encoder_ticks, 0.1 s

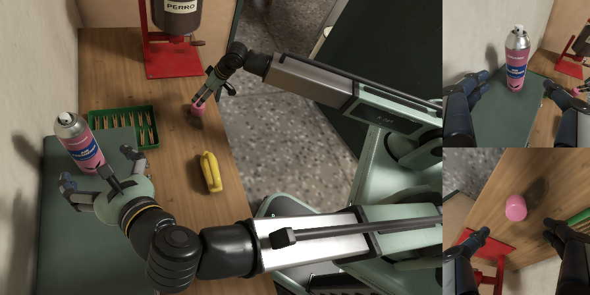R joints -13 91 230 -5 -72 -75, 766 -19 123, 34 0 -94, 1 100 0, 89, tips 0 -54 145, 12 52 147, -12 53 147. L joints 40 106 200 54 -70 31, 718 483 409, 86 -28 -43, -30 -95 0, 90, tips 0 54 146, 12 -53 147, -12 -53 147. Torso joints 680. Camera 487 584 857, 12 -51 -85, -86 -49 17
1896,3085,230,1992,1232,1190,89,0,-54,145,12,52,147,-12,53,147,2500,3258,200,2667,1256,2396,90,0,54,146,12,-53,147,-12,-53,147,680

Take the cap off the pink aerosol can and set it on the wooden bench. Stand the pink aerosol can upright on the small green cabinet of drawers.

done
